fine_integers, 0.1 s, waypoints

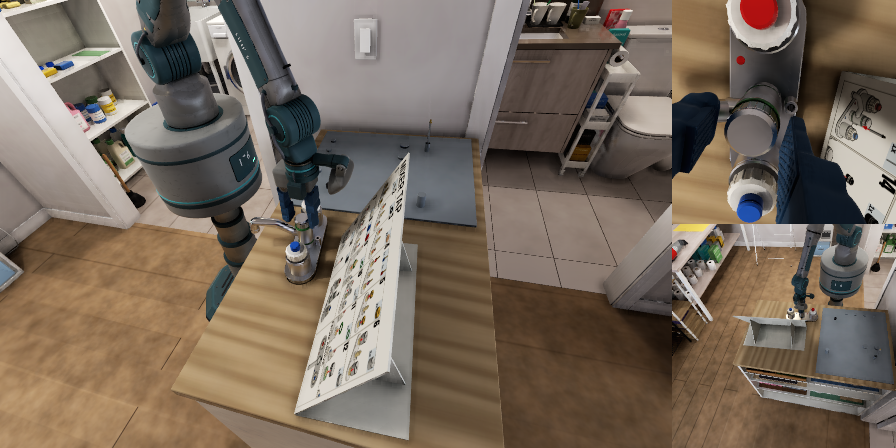R 465 -261 100, 0 0 -100, 99 -10 0, 47. Base. Camera 694 -761 615, -23 68 -70, 97 24 -8
46521,-26082,10007,23300,21023,-19,4747,0,0,0

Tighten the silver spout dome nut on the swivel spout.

46434,-25207,9912,18967,25019,-17,4747,37,72,1
